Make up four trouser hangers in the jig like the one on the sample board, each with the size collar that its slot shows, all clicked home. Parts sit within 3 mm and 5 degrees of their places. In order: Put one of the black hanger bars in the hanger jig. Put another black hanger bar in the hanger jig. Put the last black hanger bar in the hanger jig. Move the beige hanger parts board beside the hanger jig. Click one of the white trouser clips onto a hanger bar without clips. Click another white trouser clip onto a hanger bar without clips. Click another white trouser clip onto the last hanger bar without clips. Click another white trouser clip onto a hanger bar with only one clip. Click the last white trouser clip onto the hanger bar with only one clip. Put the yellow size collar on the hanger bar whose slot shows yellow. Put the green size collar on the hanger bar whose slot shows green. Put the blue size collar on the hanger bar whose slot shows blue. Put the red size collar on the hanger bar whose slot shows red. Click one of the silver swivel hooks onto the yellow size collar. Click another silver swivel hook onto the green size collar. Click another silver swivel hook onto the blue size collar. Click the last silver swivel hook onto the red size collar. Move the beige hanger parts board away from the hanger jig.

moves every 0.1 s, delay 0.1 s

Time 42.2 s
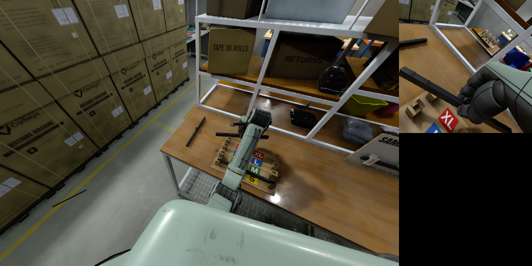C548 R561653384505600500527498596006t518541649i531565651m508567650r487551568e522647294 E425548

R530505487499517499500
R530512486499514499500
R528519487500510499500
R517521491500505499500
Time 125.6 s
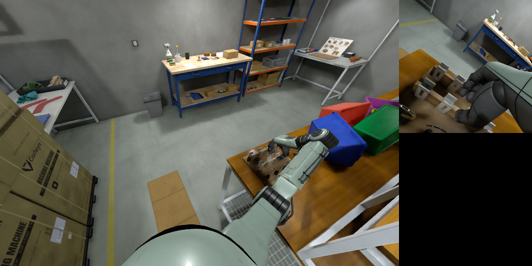C543 R602663373502600503461498592030t519531648i531580650m508581650r487548579e551632296 E490543

R498508500t500503500i500498500m500497500
R500516501499500501500t500505500i500496500m500495500
R500519501m500495500
R500519501t500504500i500496500m500495500
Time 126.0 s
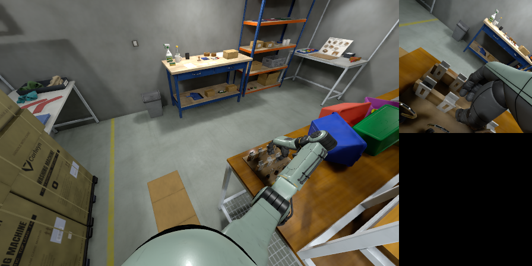C543 R603668374501600502461499592024t519535649i531578650m508577650r487548579e552632296 E490543

R498519500t500503500i500496500m500495500
R497517499t500504500i500496500m500495500
R496511499t500504500i500496500m500495500
Rt500504500i500496500m500495500
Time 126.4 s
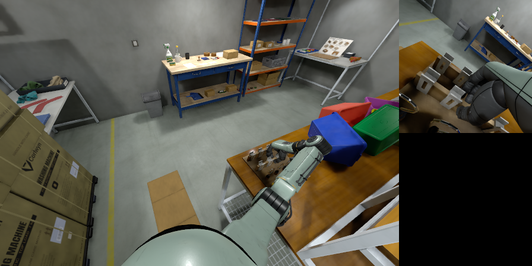C543 R603676374501600502461499592014t520539649i531573650m508571650r487548579e551634295 E490543

Rt500499500i500496500m500495500
Ri500501500m500495500
Rt500508498i499497499m500497499
Rt502522493i498491497m499493496r500501498
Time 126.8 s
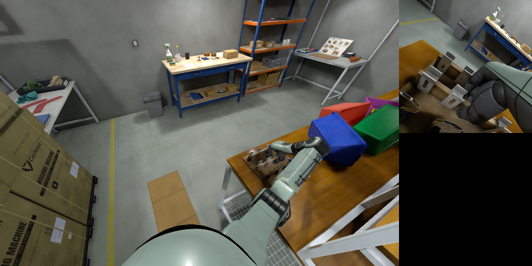C543 R603676374502600502461499592012t520538649i531571650m508567651r487548579e550634295 E490543

Rt504534487i497485494m498487492r500500496
Rt504535485i498484494m498485491
Rm499484491r500500497
Rr500500497
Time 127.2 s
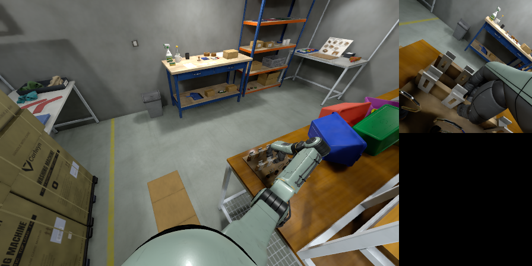C543 R603676374501600502461499592007t519542648i530569649m507567650r487548576e550634295 E490543

R498499500r500500497
R498498500r500501497
R498497499t502526490i497490496m498487494r500501497
R497495499t502524491i497491497m498488494r500501497
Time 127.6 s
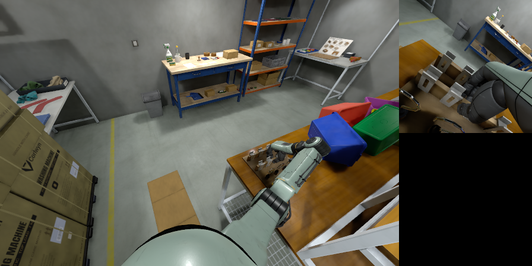C543 R603676374501600502461499592004t520544648i531567649m509566649r487549572e550634295 E490543

R497492500t502528489i497489496m499485493r500501497
R498489500t503531486i498487494m500484491
R498488499t503533486i498485494m499483491r500501498
R498488499t502533485m498484491r500502499
